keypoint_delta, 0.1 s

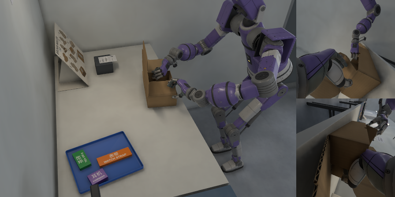R 15 1012 1430, -91 40 -10, 10 0 -99, 0, tips 18 36 107, 20 50 108, 6 45 63, -10 43 56. L 135 949 1199, -63 69 36, 11 53 -84, 45, tips 15 -16 124, 20 -74 125, 4 -78 125, -12 -78 122. Base. Camera 1063, 0 64 77, 100 0 0

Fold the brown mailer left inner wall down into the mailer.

R502514500497493501497493501t501511494i502490493m500500500r500500500 L492499516513513483511519497t500500500i501493500m500500500r500499500 B500500500
